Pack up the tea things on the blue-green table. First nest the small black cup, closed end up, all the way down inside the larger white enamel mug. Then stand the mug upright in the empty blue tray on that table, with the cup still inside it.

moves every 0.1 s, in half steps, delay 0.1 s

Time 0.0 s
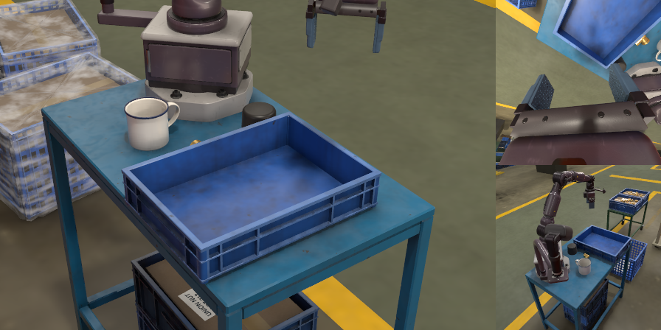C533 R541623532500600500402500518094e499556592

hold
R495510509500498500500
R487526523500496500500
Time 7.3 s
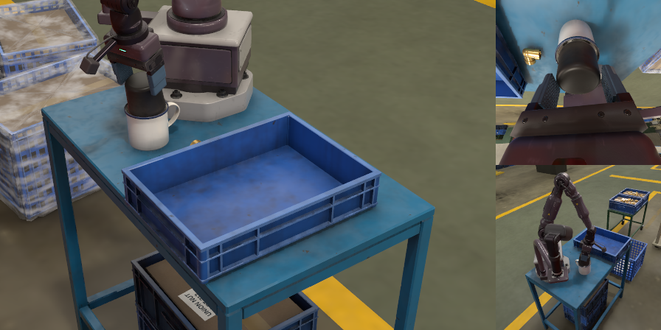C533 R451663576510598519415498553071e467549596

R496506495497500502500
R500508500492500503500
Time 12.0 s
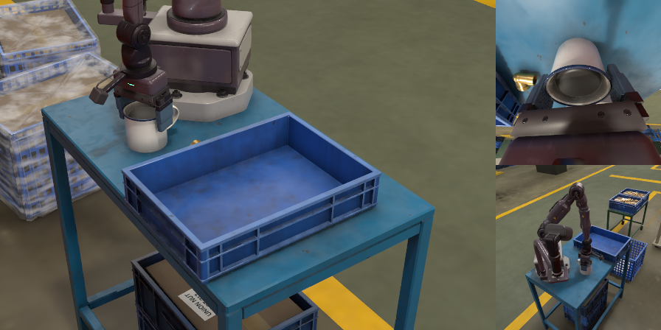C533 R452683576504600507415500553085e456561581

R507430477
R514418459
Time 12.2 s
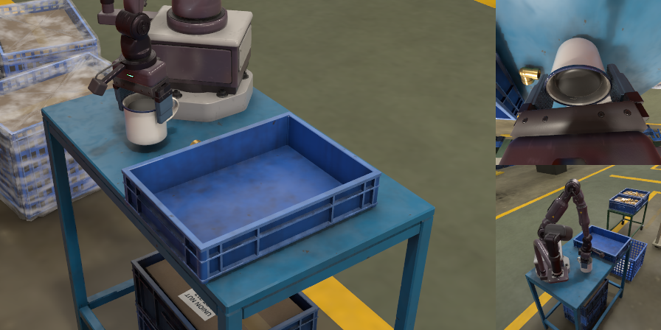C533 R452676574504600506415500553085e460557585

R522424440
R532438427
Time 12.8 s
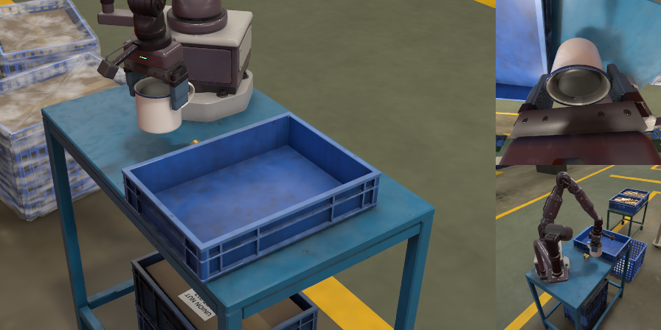C533 R463658551504600507415500553085e474550593

R564496420
R567498423
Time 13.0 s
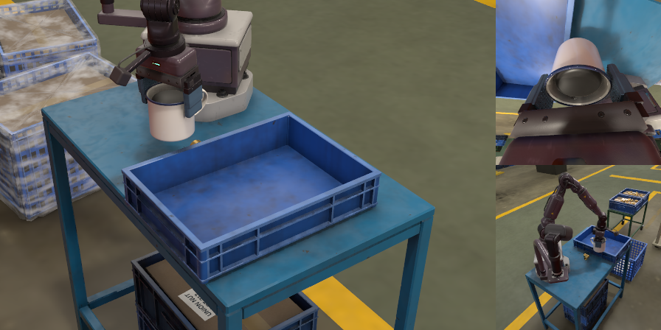C533 R470658542504600507415500553085e477552589

R573500428
R578502434
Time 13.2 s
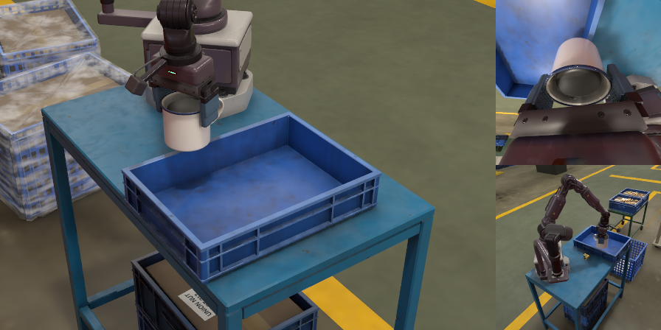C533 R478657534504600507415500553085e480555585

R583510444
R585522452e547538466
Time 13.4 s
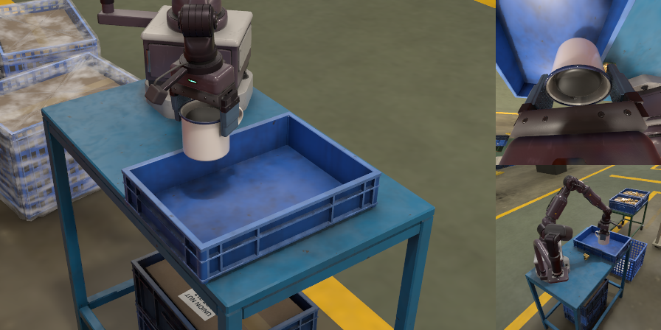C533 R490659526504600507415500553085e486560579

R573546467
R554564481
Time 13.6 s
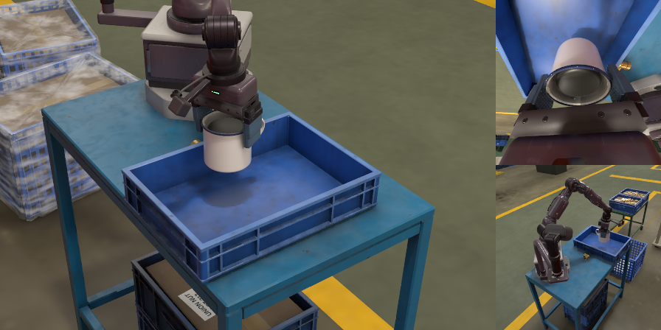C533 R498663522504600507415500553085e492565575

R531568491
R515562496
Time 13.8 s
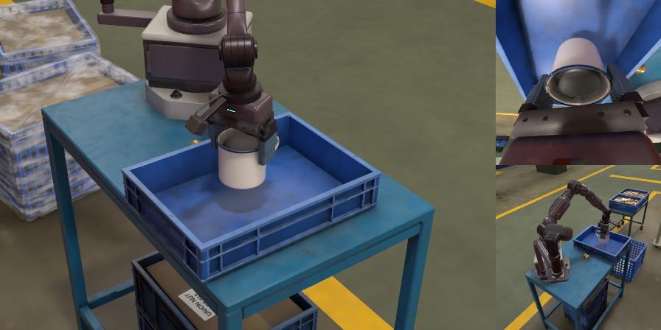C533 R502671521504600507415500553085e494570572

R504546499
R500530500
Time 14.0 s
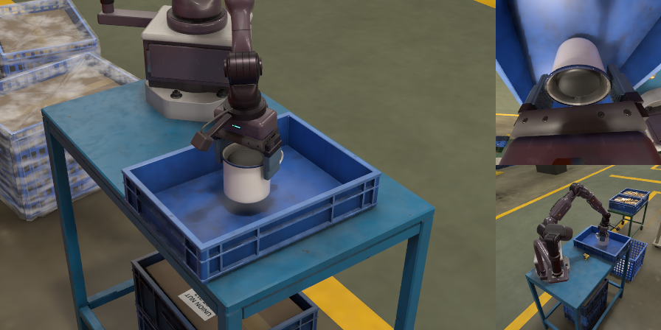C533 R503676521504600507415500553085e495573569

R500514500
hold
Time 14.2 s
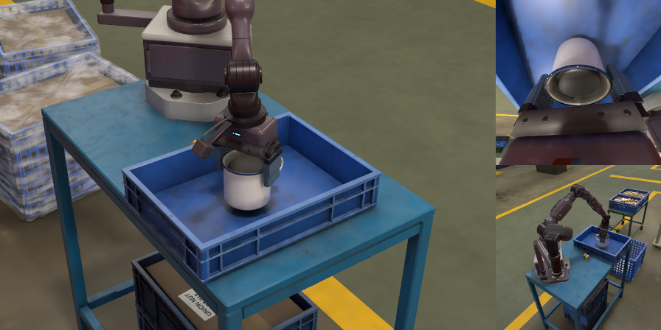C533 R503678521504600507415500553085e495574569

hold
hold
R500504500
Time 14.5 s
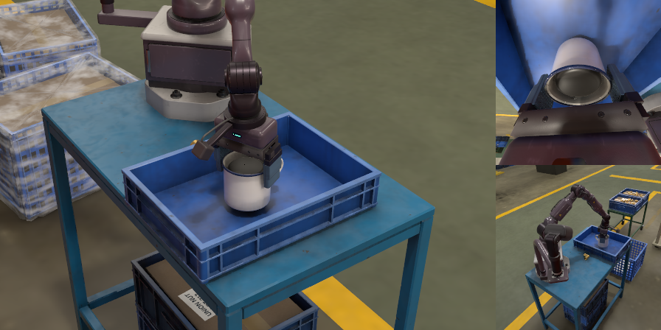C533 R503678521504600506415500553085e495574568

R500508500
R500510500
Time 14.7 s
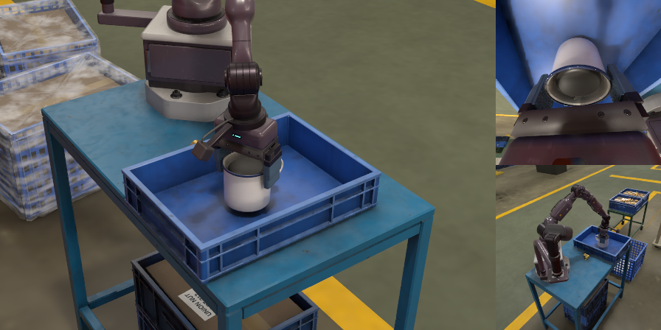C533 R503679521504600507415500553085e495575568

R500510500
R500510500
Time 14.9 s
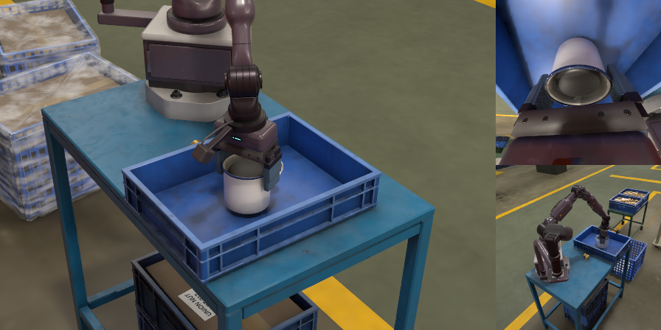C533 R503680521504600507415500553085e495575568

R500510500
R500508500
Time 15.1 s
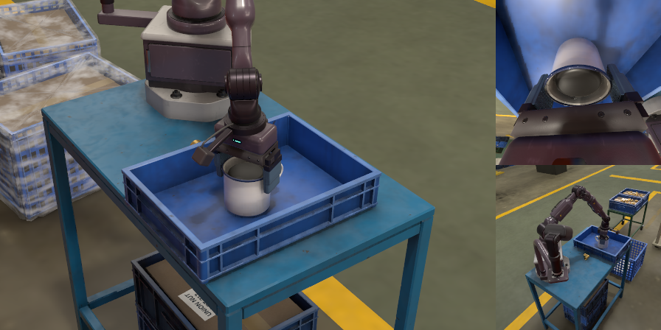C533 R503682521504600506415500553085e495576567

R500504500
R500500500
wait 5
R500500500500500500514
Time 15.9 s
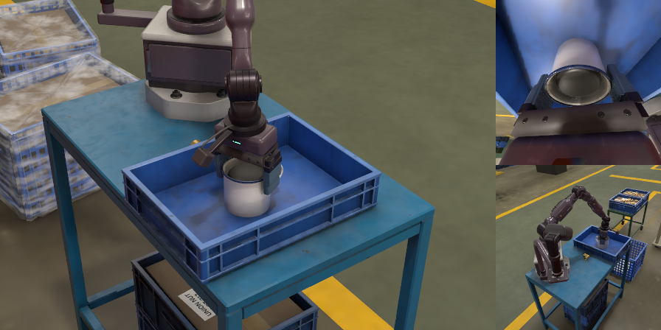C533 R503682521504600506415500553085e495576567

hold
hold
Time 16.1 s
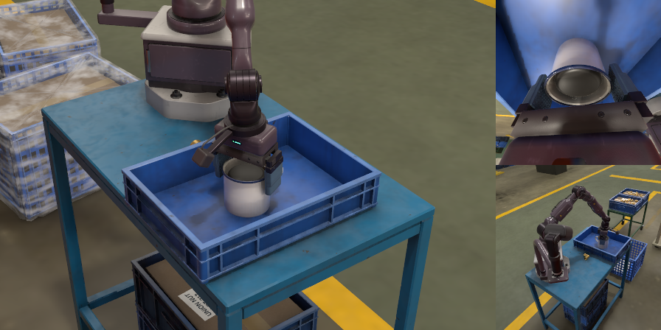C533 R503682521504600506415500553094e495576567

hold
R500492500
R500478500
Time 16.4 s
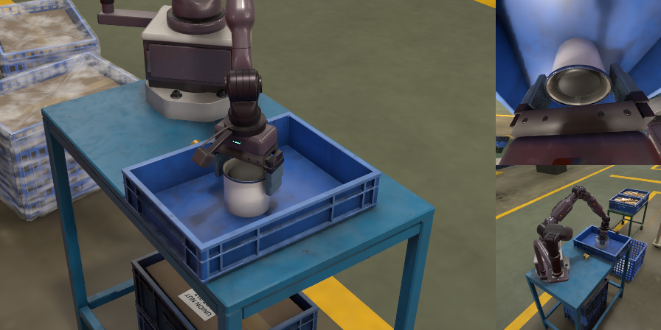C533 R503682521504600506415500553094e495576567

R500456500
R500434500
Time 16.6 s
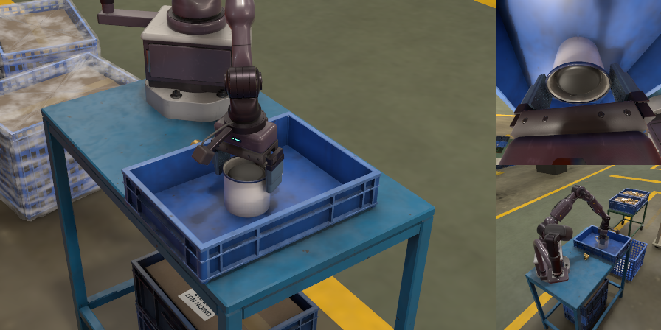C533 R503680521504600506415500553094e495575568

R500420500
R500410500
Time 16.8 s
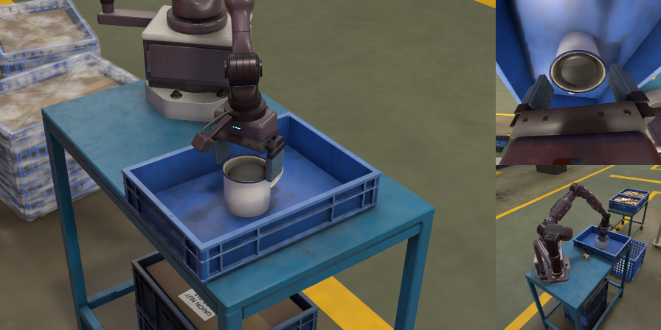C533 R503673521504600506415500553094e494571571

R500416500
R500436500
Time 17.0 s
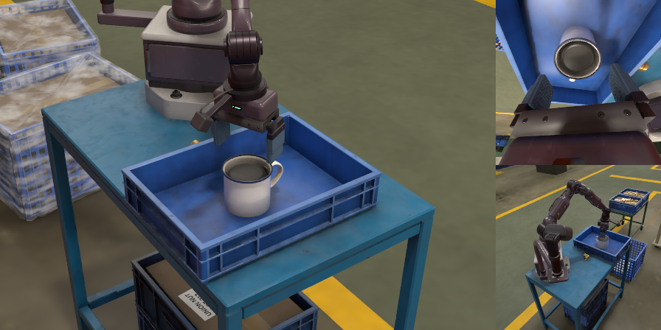C533 R503663521504600506415500553094e493566575

R500462500
hold
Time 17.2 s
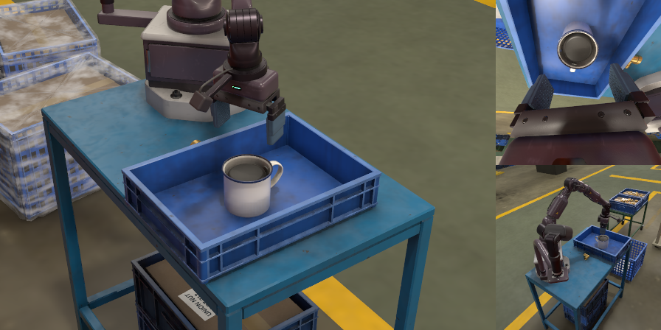C533 R503655521504600506415500553094e493563578

R500498500
hold
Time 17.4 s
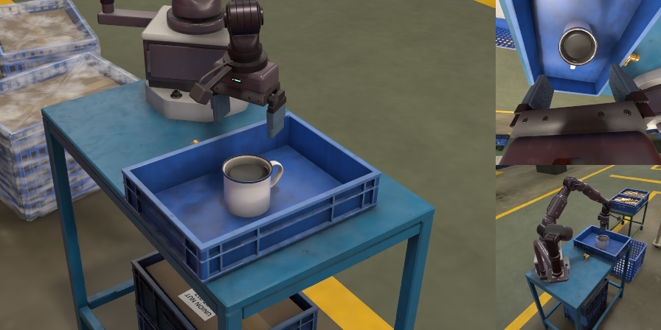C533 R503653521504600506415500553094e492562579

hold
hold
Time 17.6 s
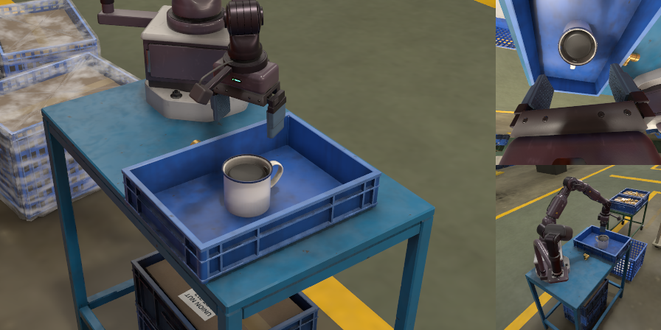C533 R503653521504600506415500553094e492562579

hold
hold
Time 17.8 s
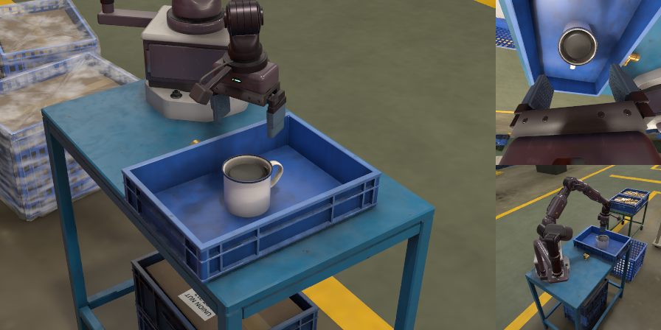C533 R503653521504600506415500553094e492562579

hold
hold
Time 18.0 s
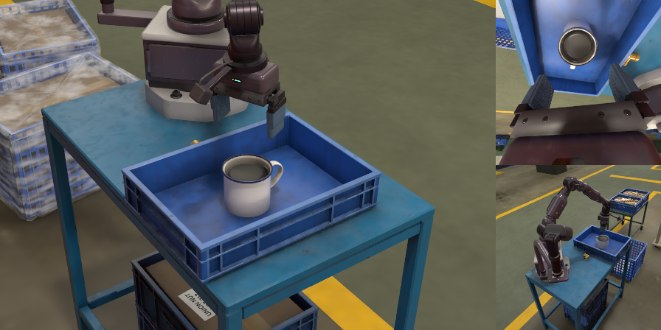C533 R503653521504600506415500553094e492562579

hold
hold
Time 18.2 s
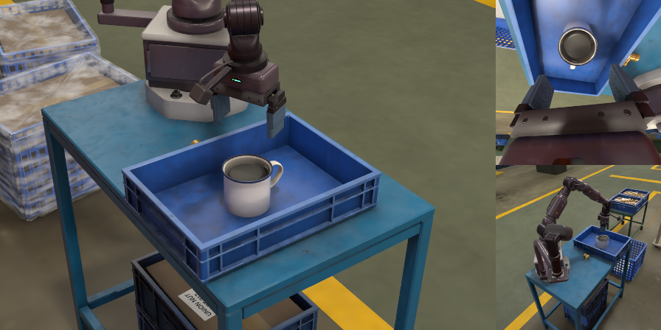C533 R503653521504600506415500553094e492562579

done
